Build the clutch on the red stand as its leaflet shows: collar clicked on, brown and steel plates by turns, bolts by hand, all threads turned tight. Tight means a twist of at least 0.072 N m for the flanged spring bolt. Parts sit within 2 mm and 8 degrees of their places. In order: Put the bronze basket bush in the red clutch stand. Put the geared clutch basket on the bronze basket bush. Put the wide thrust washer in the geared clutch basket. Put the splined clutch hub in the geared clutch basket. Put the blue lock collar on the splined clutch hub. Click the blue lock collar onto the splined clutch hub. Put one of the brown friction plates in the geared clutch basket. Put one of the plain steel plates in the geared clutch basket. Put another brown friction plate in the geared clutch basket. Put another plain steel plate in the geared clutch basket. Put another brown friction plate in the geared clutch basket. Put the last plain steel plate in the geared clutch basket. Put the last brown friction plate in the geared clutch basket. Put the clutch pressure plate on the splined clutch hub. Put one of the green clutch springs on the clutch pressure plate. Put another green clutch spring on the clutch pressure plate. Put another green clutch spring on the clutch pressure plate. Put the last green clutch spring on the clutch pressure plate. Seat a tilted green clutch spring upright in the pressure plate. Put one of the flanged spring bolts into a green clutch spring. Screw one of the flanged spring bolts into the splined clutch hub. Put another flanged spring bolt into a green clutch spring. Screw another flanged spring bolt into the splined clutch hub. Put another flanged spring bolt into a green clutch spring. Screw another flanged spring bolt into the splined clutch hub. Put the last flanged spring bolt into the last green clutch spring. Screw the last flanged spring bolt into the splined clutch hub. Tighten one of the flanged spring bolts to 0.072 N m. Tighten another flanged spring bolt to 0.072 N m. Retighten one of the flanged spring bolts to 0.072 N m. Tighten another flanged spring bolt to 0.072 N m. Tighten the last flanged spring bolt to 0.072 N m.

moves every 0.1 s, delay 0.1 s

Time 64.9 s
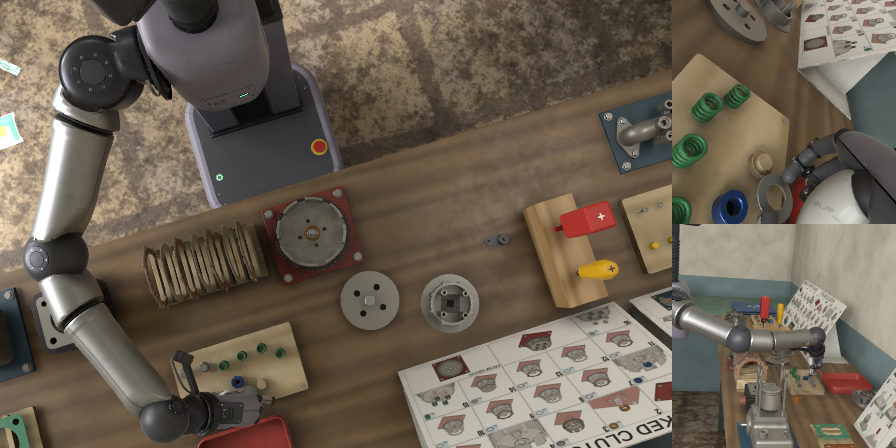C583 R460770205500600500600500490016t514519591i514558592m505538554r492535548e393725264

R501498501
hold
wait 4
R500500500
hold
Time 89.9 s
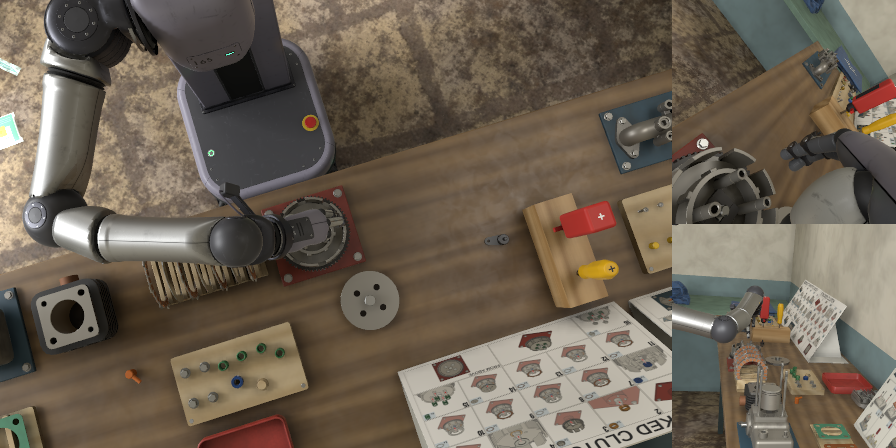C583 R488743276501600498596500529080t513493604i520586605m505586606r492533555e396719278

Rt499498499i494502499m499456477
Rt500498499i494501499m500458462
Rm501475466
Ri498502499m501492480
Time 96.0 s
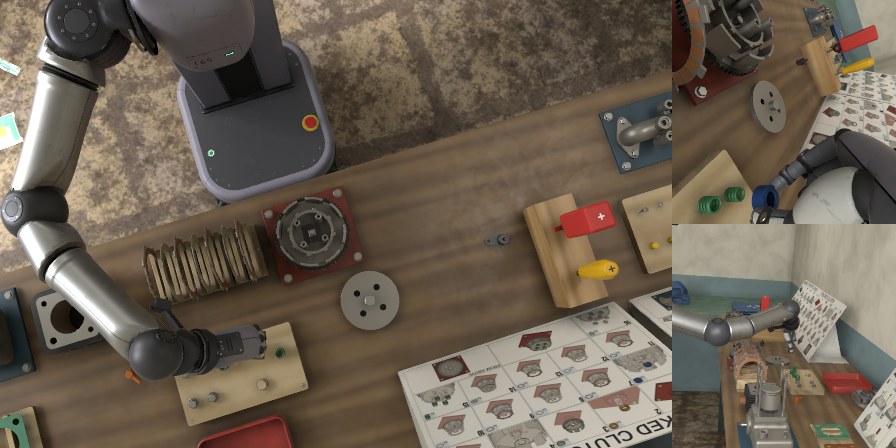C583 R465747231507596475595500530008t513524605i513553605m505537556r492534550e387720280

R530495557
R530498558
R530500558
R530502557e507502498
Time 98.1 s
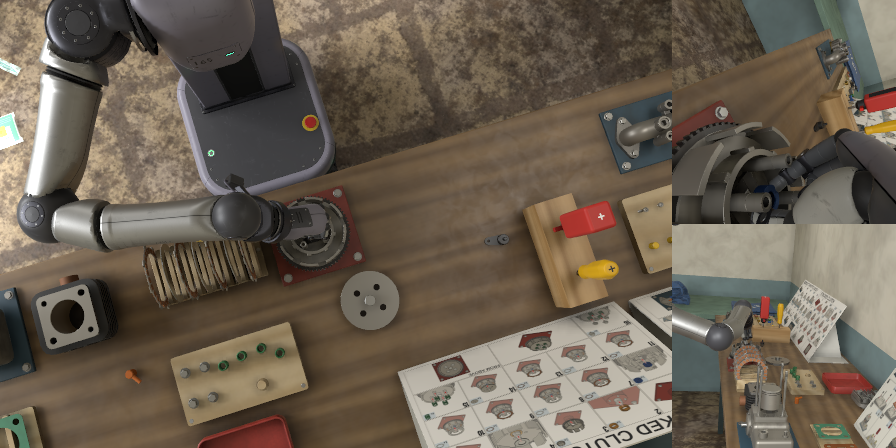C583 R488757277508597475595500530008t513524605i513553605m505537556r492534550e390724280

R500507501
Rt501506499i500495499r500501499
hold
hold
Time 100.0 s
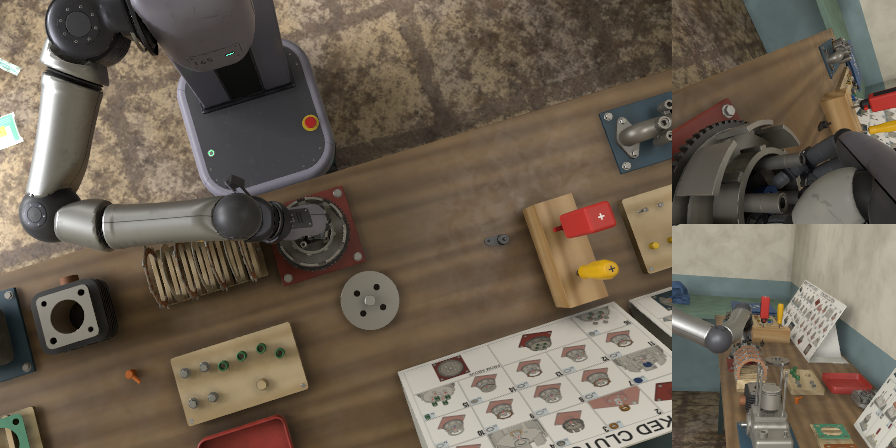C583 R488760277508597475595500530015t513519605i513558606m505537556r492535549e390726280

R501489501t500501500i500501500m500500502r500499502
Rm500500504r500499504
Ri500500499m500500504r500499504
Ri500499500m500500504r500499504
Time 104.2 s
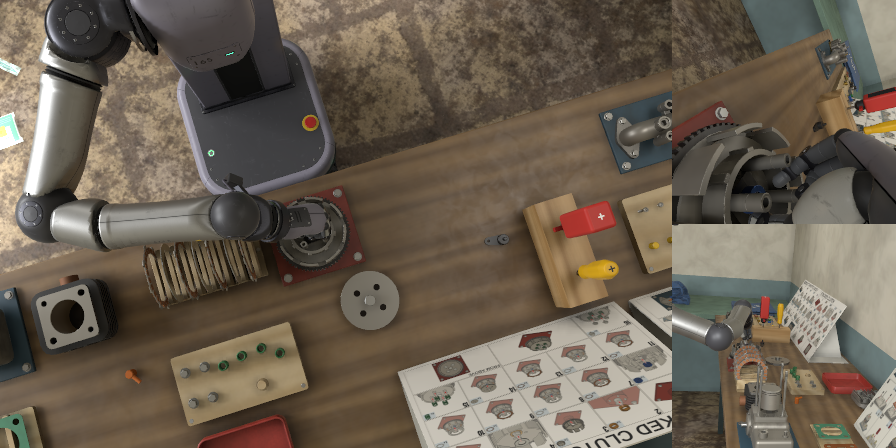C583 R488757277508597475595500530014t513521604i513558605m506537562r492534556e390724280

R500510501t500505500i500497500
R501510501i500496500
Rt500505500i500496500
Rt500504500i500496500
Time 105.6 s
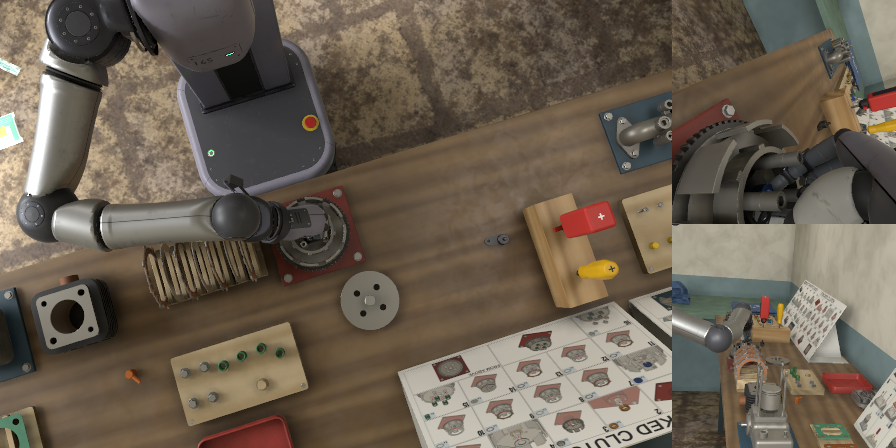C583 R488759277508597475595500530006t513526604i513554605m506537557r492534552e390725280

Rt500504500m500500498r500500498
Rt500502500m500500498r500501498
hold
Ri500498500
Rt500497500i500502500m500499502r500499503
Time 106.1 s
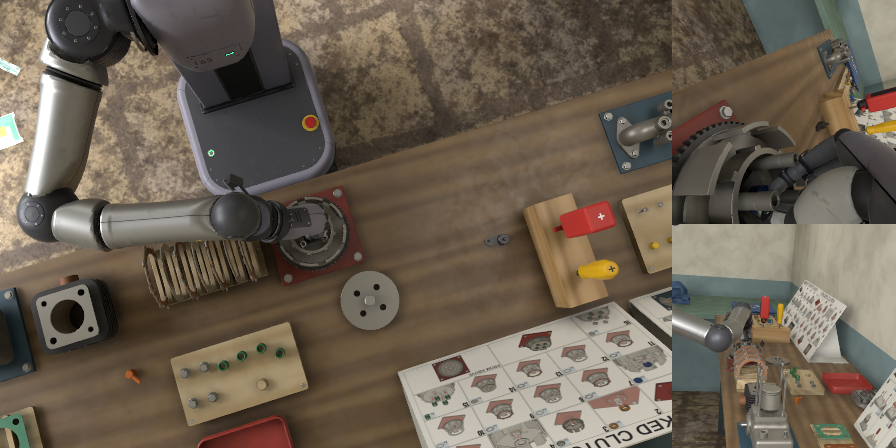C583 R488758277508597475595500530000t513531603i513549604m506537554r492535549e390725280

Rt500492501i500507501m500500504r500499505
Rt500490501i499508501m499500507
Rt500490501i499509501r500500504
Ri499504501m500500504
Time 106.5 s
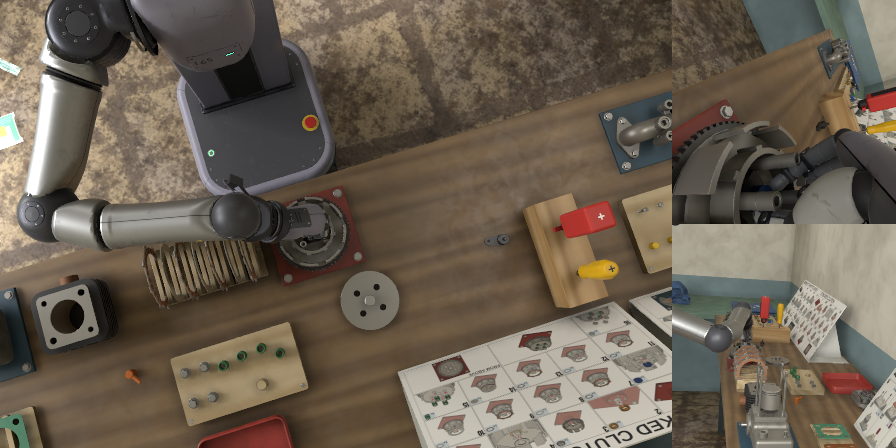C583 R488758277508597475595500530009t513524604i513555605m505537559r492534553e390725280

R501492501t500498500m500500502r500500502
R501478501
R501466501i500499500e505485496
R501459501e505484496
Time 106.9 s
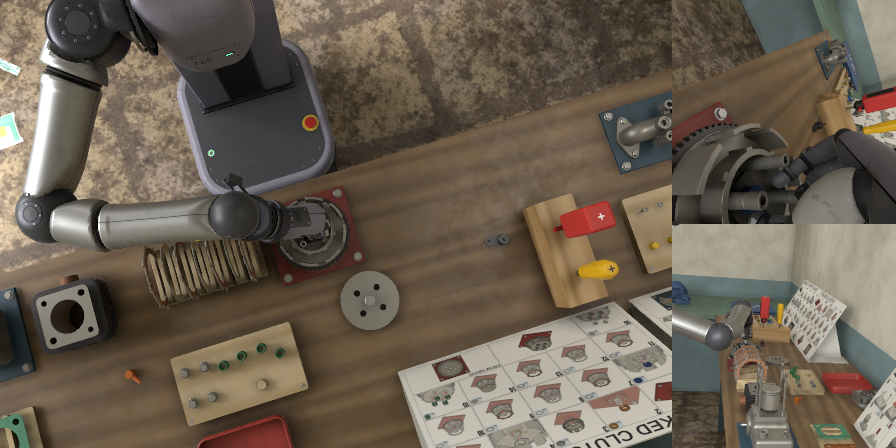C583 R488754277508597475595500530014t513520604i512559606m505537562r492534555e390724280

R501465501
R501478501
hold
hold
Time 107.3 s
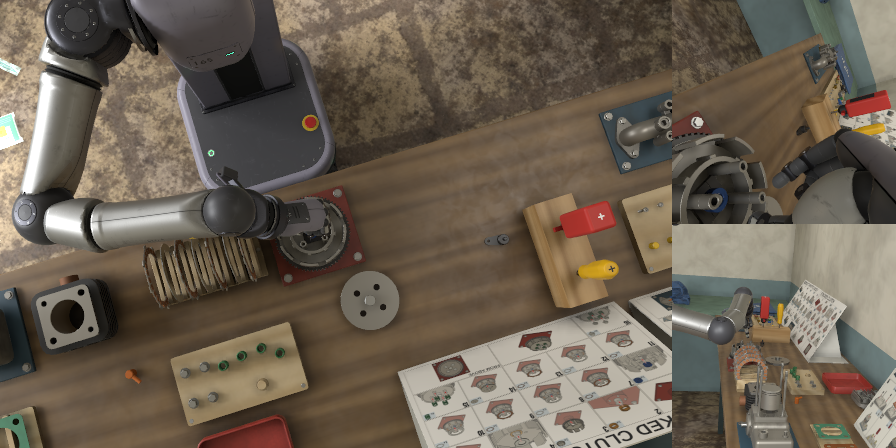C583 R488744277508597475595500530014t513521604i513558606m505537562r492534556e391719279

hold
hold
R500507500501500500500t500507501i500494500
R500515500503500501500t500509501
R500522500504500501500t500505500i501494500
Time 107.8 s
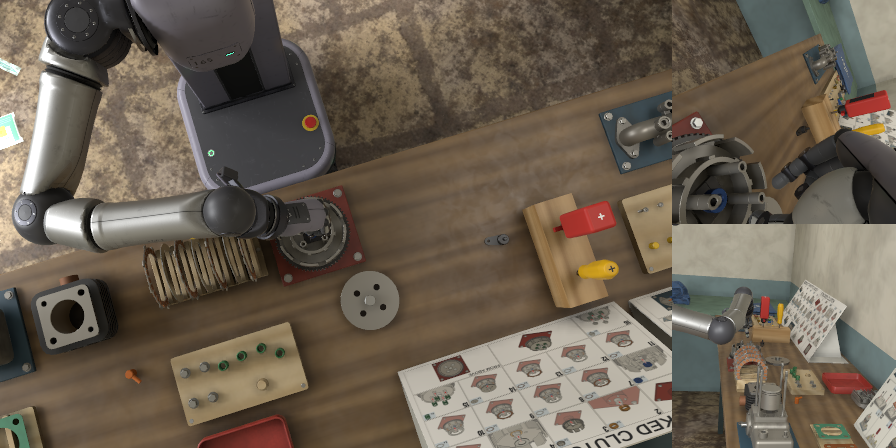C583 R488745277508597476595500530010t513523605i513556606m505537562r492534556e392719279

R501524500505500502500t500505500i501494500
R501524500505500502500t500505498i501493498e501513502
R501522500504500501500t500503500i500497500
R500516500503500501500t500501500
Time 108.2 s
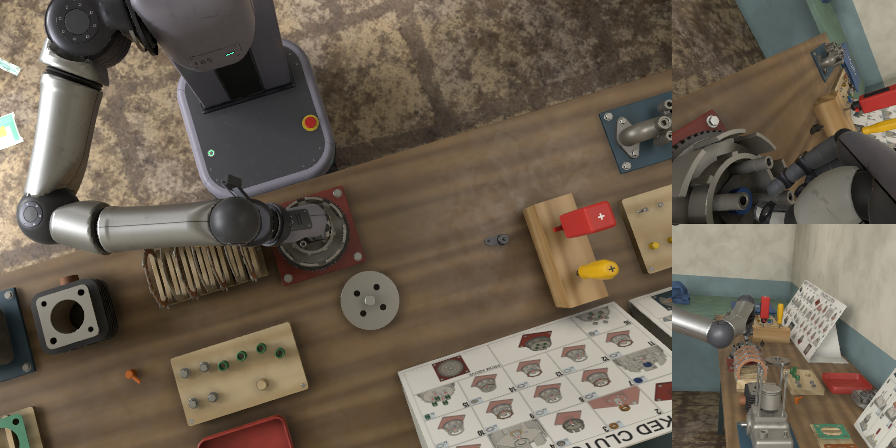C583 R488753277506598482595500530000t513530604i514548605m505537562r492534556e391722279

hold
R500505501
R501505501
R501507501
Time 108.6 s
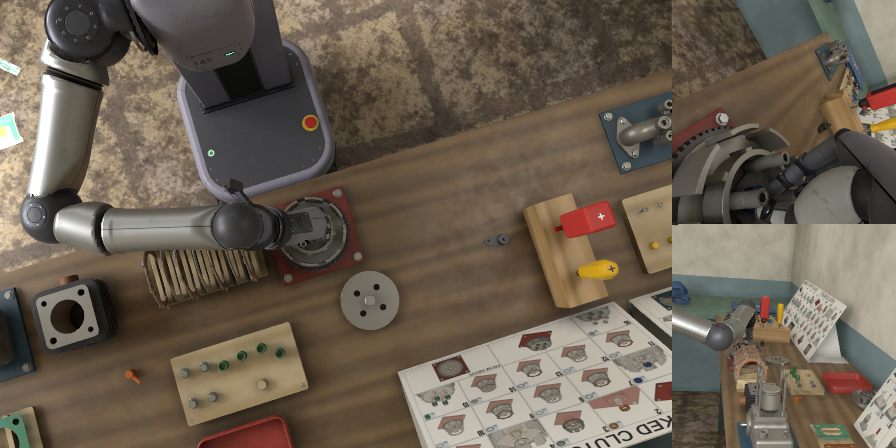C583 R488757277505599484595500530000t513530605i513549606m505537562r492534556e391725279

R501507501
R501508501
R500510501
R500513500i500501500
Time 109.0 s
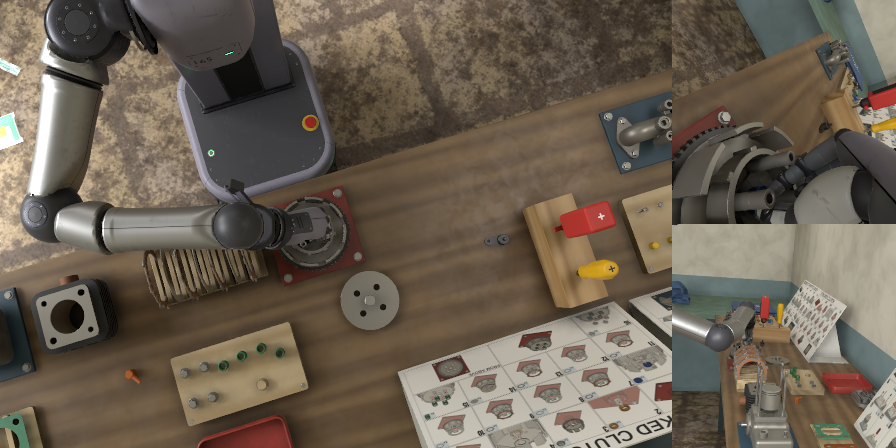C583 R488758277506598483595499530000t513530605i513548605m505537562r492534556e391725280

R500515500
hold
R500515500i500502500
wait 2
Rt501501500
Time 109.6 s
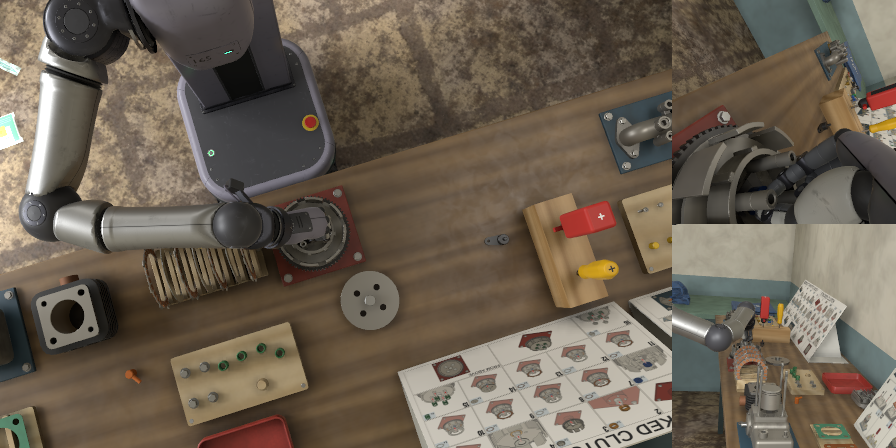C583 R488758277507598482595499530000t512530604i513548605m505537562r492534556e391725280

Rt501507498i501495499m500500499r500500499
R500512500500499501500t502513496i502489496m500500497r500500497
R500507501498499501500t503516494i503485494
R500501501496500500500m500500497e497502501
R500496502494500499500t502516494m500500497r500500498e497500501
R499494502495500499500t501513495i501488495m500500498
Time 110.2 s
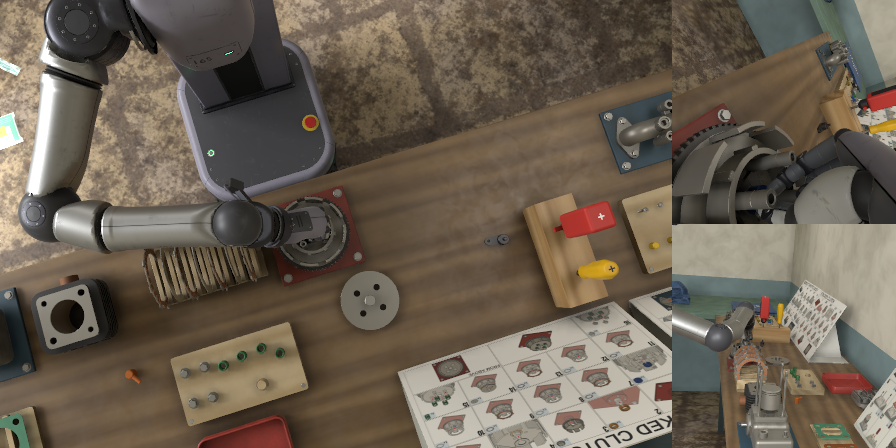C583 R488758276507598480595499530000t513531604i514548605m505537559r492534553e391725280

Rt500504498i500497498m500500501r500500501
R500494502t500493500i499507500m500499504r500500503
Rt499485502i498514502m500500504r500500504
Rm500499503
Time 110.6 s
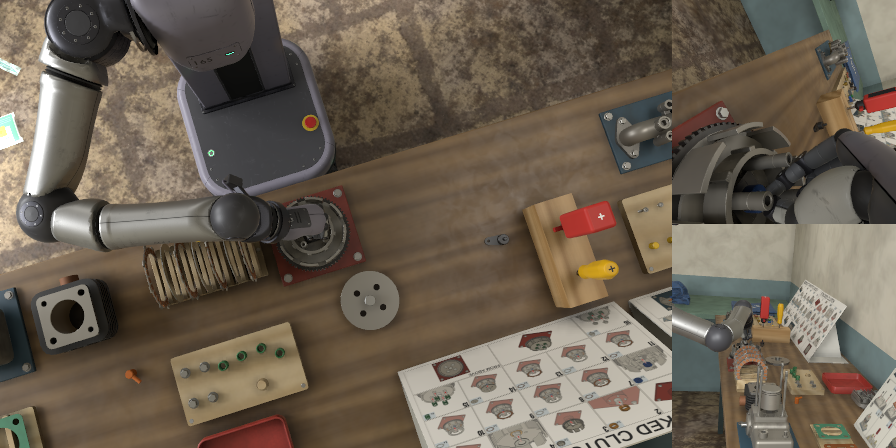C583 R488757277508597476595500530000t513534603i515546603m505537559r492534553e390725280

Rm500500502
Rm500500501
Ri500501500
hold
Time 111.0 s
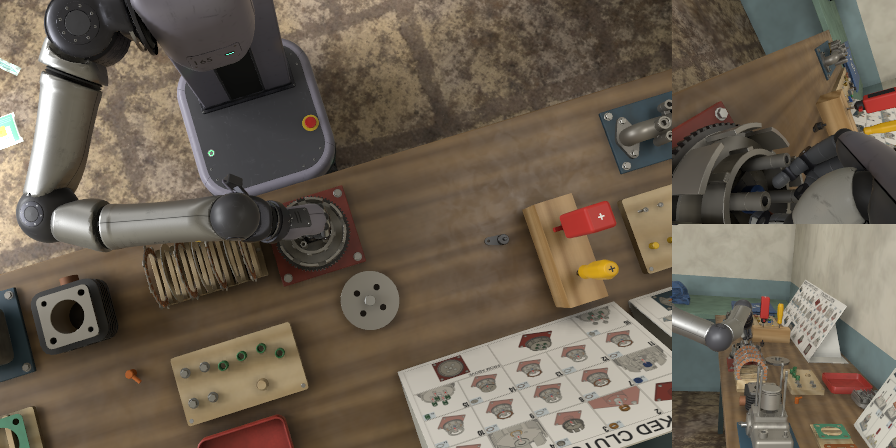C583 R488756277508597476595500530014t512521605i513558605m505536563r492534556e390725280

hold
R500502501
R500505501
R500508501
R501510501
R501508501
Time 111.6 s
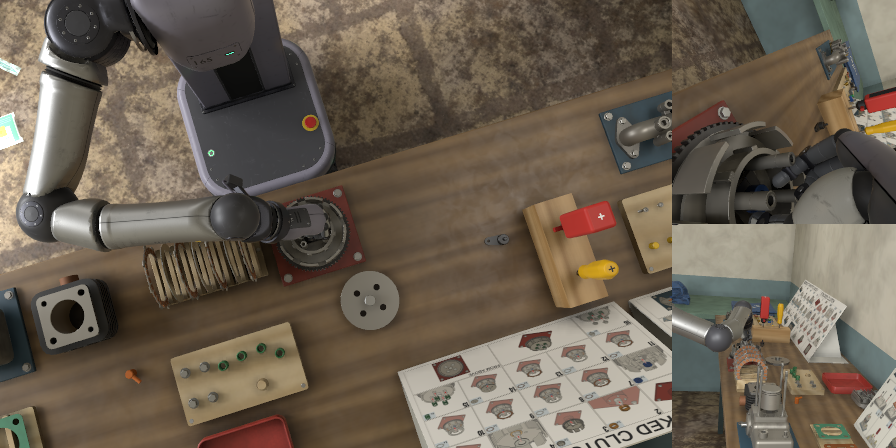C583 R488758277508597476595500530014t512520605i513558605m505537563r492534556e390725280

R501505501
hold
hold
Rt501506500i500496500
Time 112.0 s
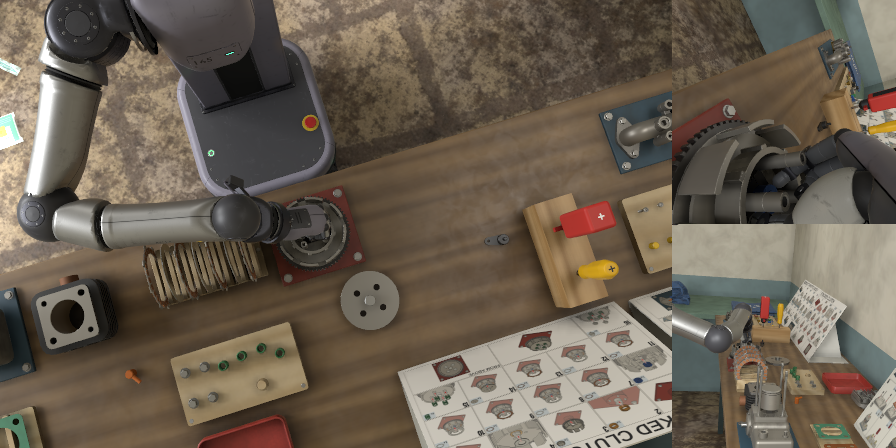C583 R488760277508597476595499530014t512520605i513558605m505537563r492534556e390726280

hold
Rt500506500i500496500
Rt500500499i500495500
Rt500505499i500496499
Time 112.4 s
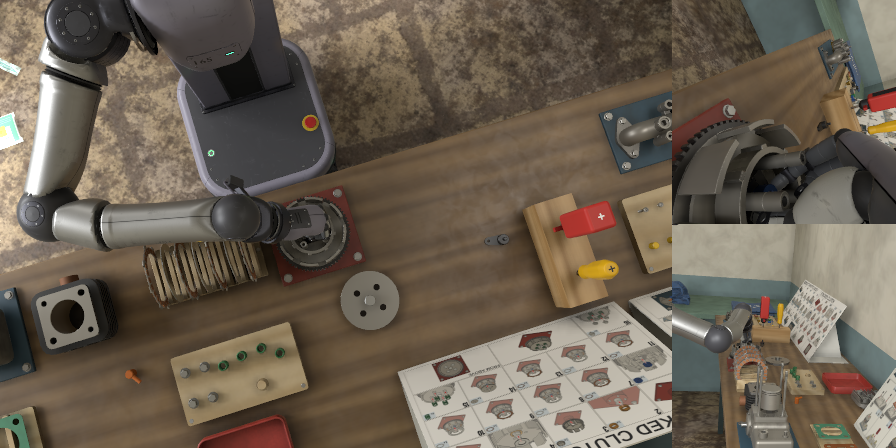C583 R488760277508597476595499530009t513524605i513555605m505536563r492534556e390726280

Rt501511497i501491497m500500498r500500498
Rt502518495i503486495m500500497
Rt502518494i503486495r500500497
Rt502518494i502486495m500500497
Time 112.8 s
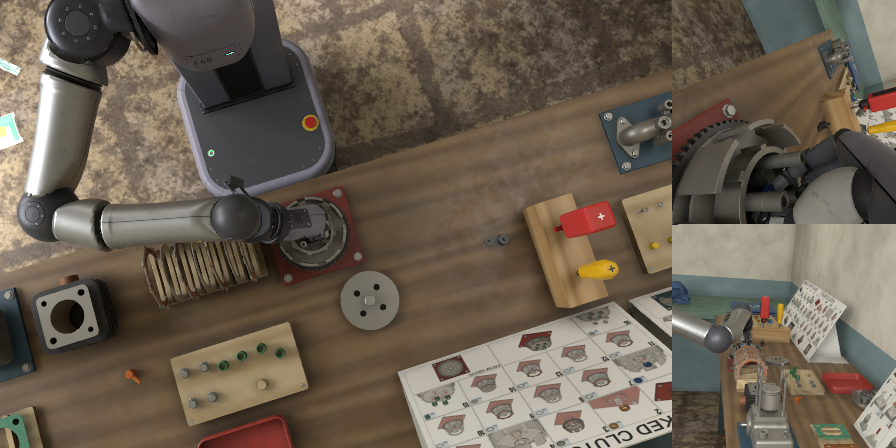C583 R488760277508597476595499530006t513526604i514553605m505537561r492534554e390726280

Rm500500497r500500498
Rr500500498
Rm500500497r500500498
hold
Rm500500497r500500498
hold
R501499501
R501498501m500501498r500500498
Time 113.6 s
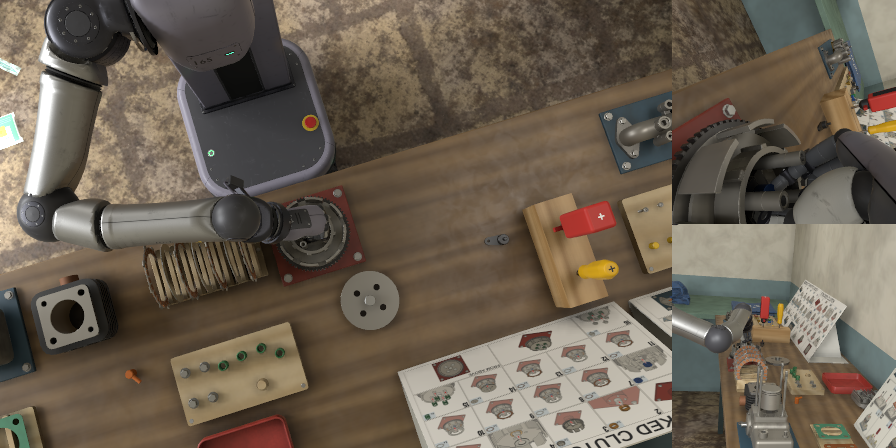C583 R488760277508597476595500530006t513526604i513553605m505537554r492535551e390726280

hold
Rt501512496i502490497r500500498
Rr500500498
Rt501513496
Rt501515495i501488496r499501498
Rt502517494i502486495
Rt501508498i501493498r500501500
Rt500499500i501500500r501499501
Rt500498500i500502500
Rt500497500i500503500
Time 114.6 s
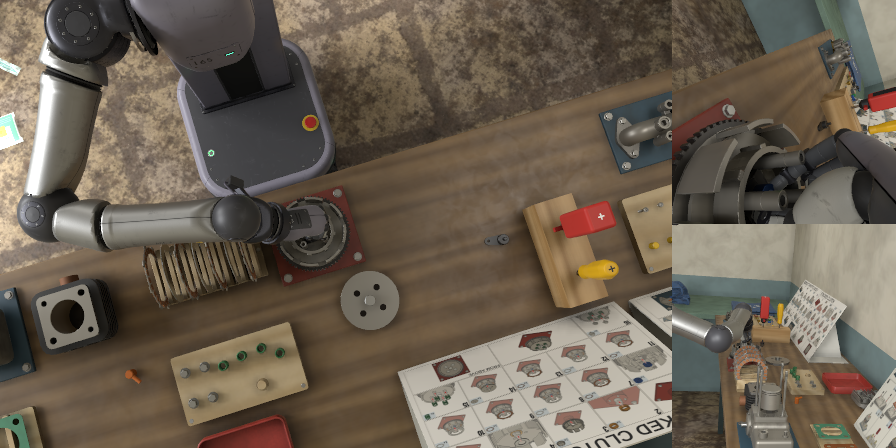C583 R488760277508597476595500530008t513525605i513553605m506538553r492536548e390726280

hold
hold
R500492501t500498500m500499502r500500502
R500477501m500500505r500499504e501493498
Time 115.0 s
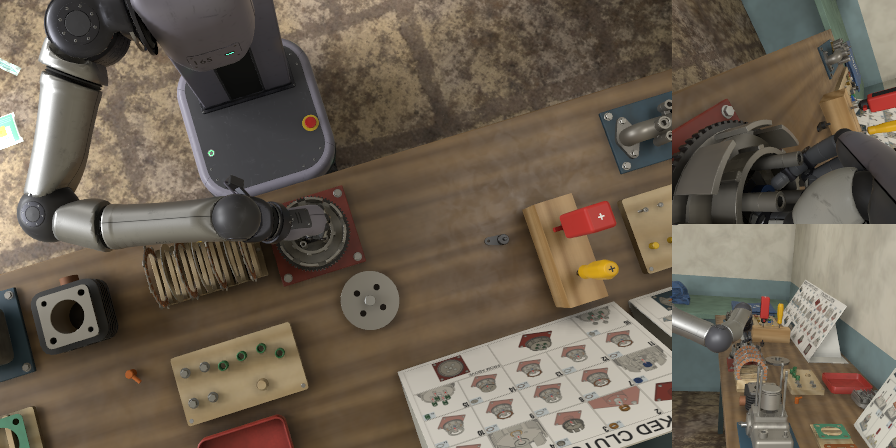C583 R488759277508597476595500530012t513522605i513556605m506538553r492535548e390725280

R500464500i500501500m500500505r499499505e504485496
R501457501m500500505r499500505e506481495
R501463501i499501500m500500505e505483496
R500477501m500499503r500500502
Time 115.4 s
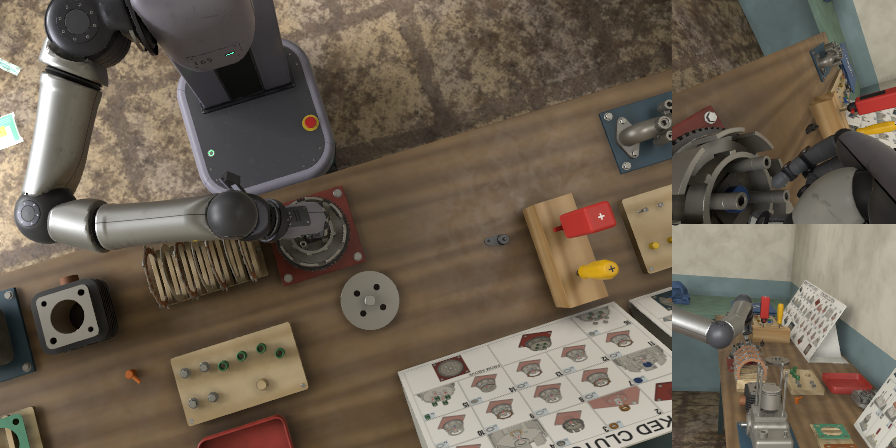C583 R488750276508597476595500530013t513521605i513557605m506537558r492534553e391721279

R500490501m500499503
Rm500500502
hold
hold
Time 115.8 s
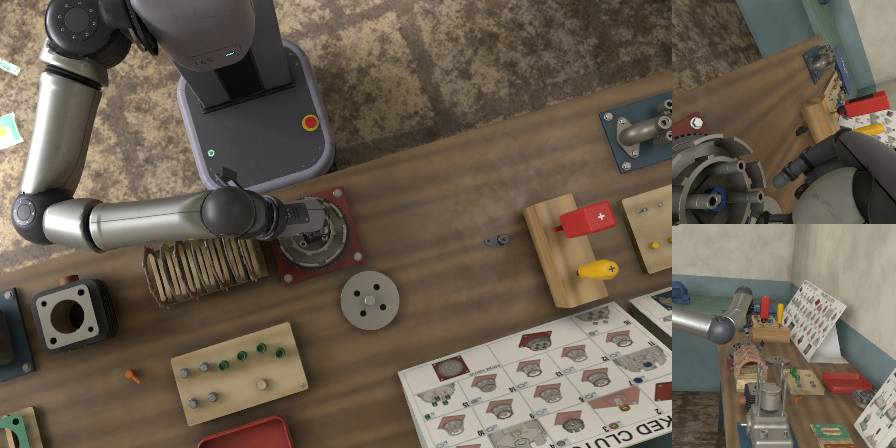C583 R488744277508597476595500530013t513521605i513557605m506536562r492534555e391719279

B499500500
B490500500
B475501499
R500498504499500500500 B461501499
B456501499
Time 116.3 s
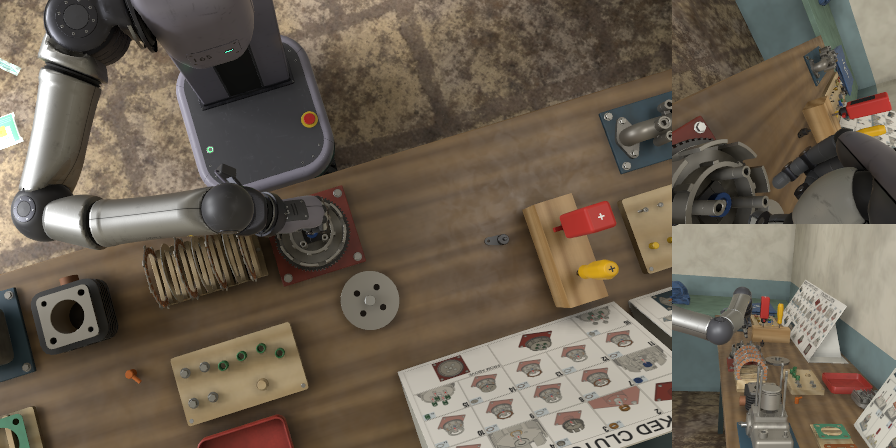C583 R487744280508597476595500530013t513521605i513557605m506537562r492534555e390719283

B461501500
B474501500
hold
R502502496
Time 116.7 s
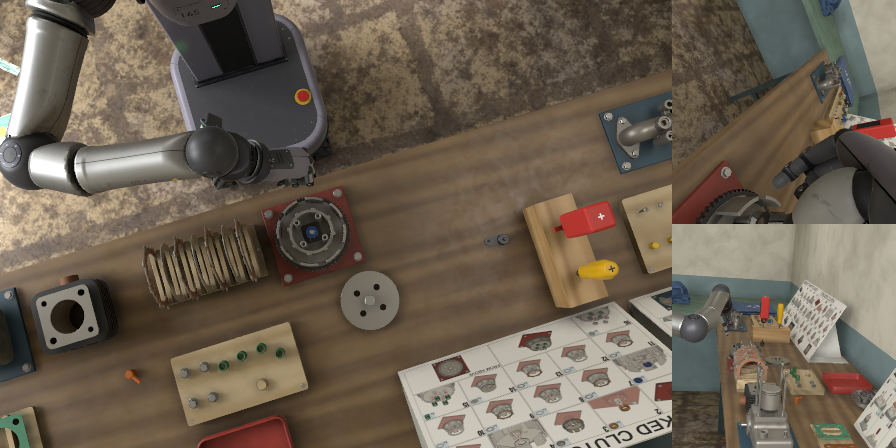C583 R482743298508596475595500530013t513521605i513557605m506537562r492534555e386719299

hold
hold
hold
hold
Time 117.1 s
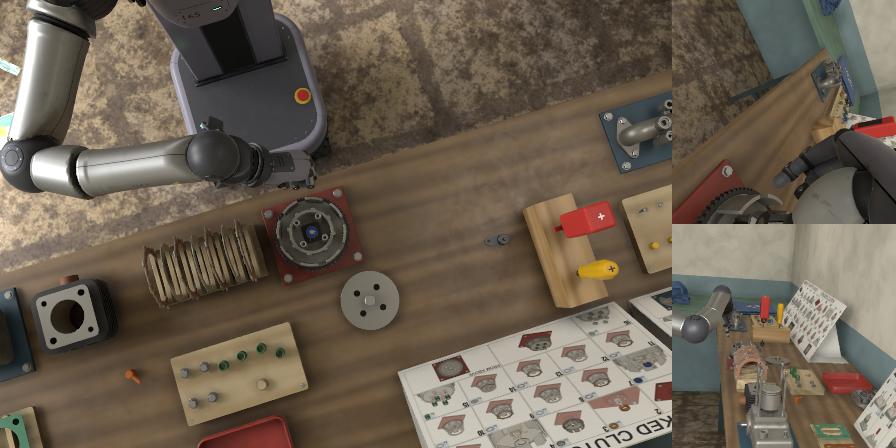C583 R482744296508597476595500530013t513521605i513557605m506537562r492534555e385719299

hold
R485498486498500499500t500503500i500499500
R468495472495500499500t500505500i500496500
R455493462493500498500t500505500e459500515
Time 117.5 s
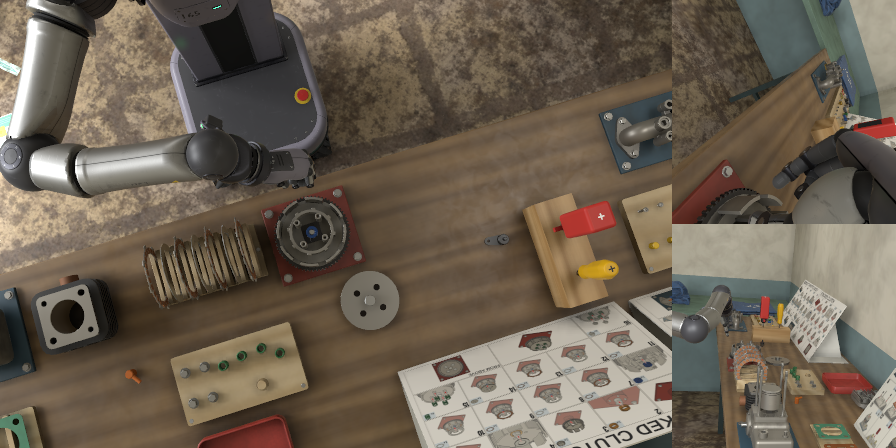C583 R481744295508596475595500530013t513521605i513557605m506537562r492534555e384719299

R452493459493500498500i500496500e460502517
R452494459493500499500i500499500e462500518
R455494461493500499500t500508498i501493498m500500498r500500499e468499517
R469494473t500503499i500498499m499500500r500500501
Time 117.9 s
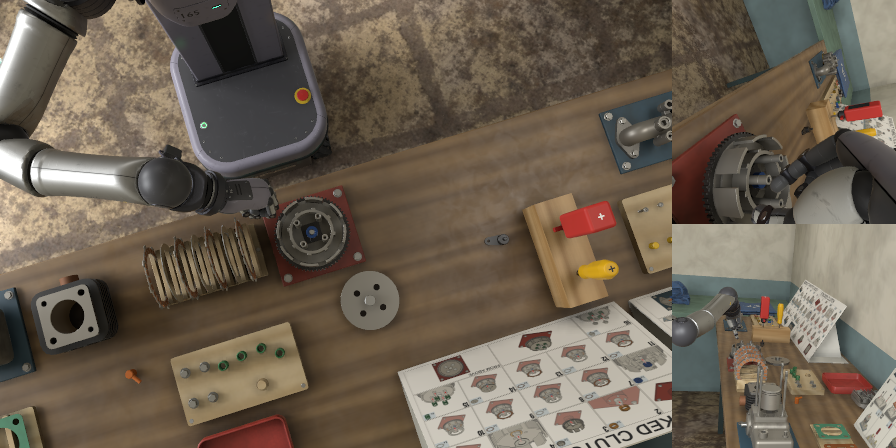C583 R465742281511594467595500530006t513526605i513553605m506537562r492534555e371719304

R484497486t500508498i501492498m500500498r500500499
Rt500499500i500502501m500500501r500500501
Rt501505498i501496499m500500499r500500499
Rt499495502i499504502m500500501r500500501
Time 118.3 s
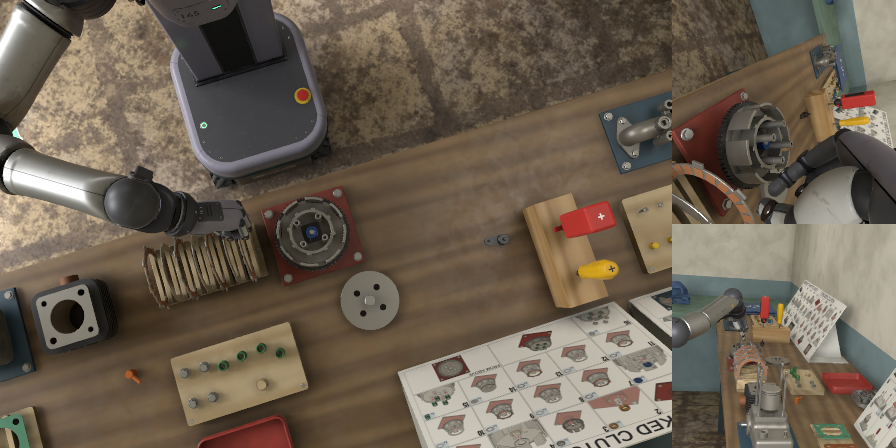C583 R457740274512592464595500530000t513532603i514548604m505537561r492534555e365718307

hold
R501505501t499494502m500500501
R501514500
R500521499
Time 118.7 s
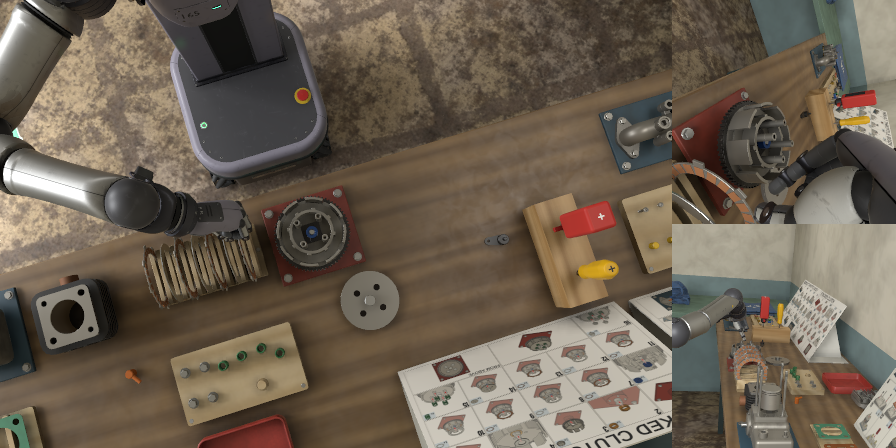C583 R457741274511592464595500530004t512528605i513551606m505537562r492534556e365718307

R500523499501500500500
R500519500
hold
R501504501
